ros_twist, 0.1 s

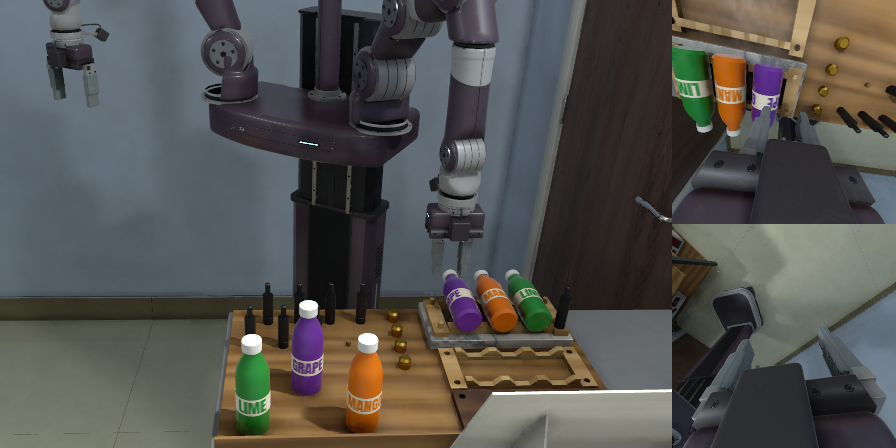R 214 -512 317, 0 0 -100, 0 -100 0, 94. L 231 415 148, 0 1 -100, 52 -86 -1, 38. Base. Camera 1273 692 752, -80 -40 -44, -46 89 4

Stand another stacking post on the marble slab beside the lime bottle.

right_twist: {linear: {x: -0.004, y: 0.001, z: 0.001}, angular: {x: 0.00, y: 0.00, z: 0.00}}
right_gripper: {position: 0.094}
left_twist: {linear: {x: 0.071, y: -0.195, z: -0.034}, angular: {x: -0.01, y: -0.02, z: 0.01}}
left_gripper: {position: 0.038}
cmd_vel: {linear: {x: 0.000, y: 0.000}, angular: {z: 0.00}}
